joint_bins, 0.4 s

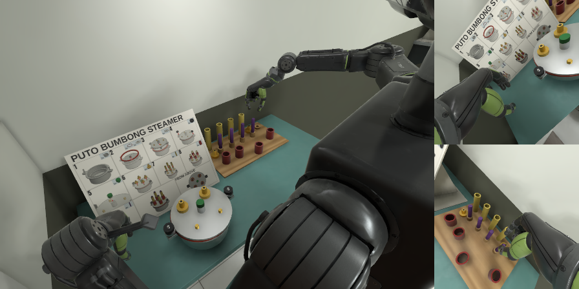R joints 90 63 -96 89 95 -46 9, 557 -301 999, -6 17 -98, 95 32 0, 16, tips 15 25 124, 15 68 125, 6 43 74, -10 40 66, -21 39 60. L joints 8 25 33 126 49 -111 -22, 369 368 973, 0 0 -100, -93 36 0, 41, tips 15 -19 124, 23 -75 125, 6 -75 125, -10 -40 66, -22 -39 60. Torso joints 462. Base. Camera 11 356 1470, 61 -49 -62, -66 -75 -6

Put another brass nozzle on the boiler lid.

117 113 134 87 144 129 104 39 128 128 128 128 129 129 128 129 129 128 128 128 128 128 128 128 128 128 128 128 128 128 108 128 128 128 128 128 128 128 128 128 128 128 128 128 128 128 128 128 128 128
